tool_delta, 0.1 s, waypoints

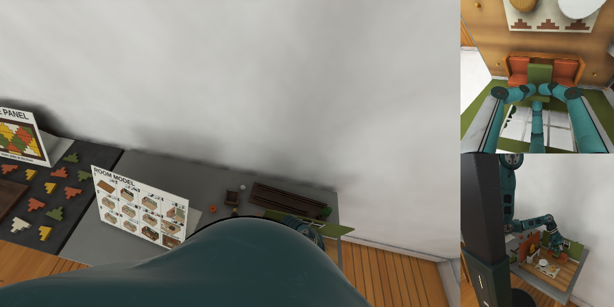R 284 814 142, 21 95 25, -74 -1 67, 12, tips 0 -12 150, 10 6 149, -17 10 152. Base. Camera 922, 0 83 55, 100 0 0

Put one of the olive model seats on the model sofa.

R503500508502500501488t500505497i493495496m516491491 B500500500
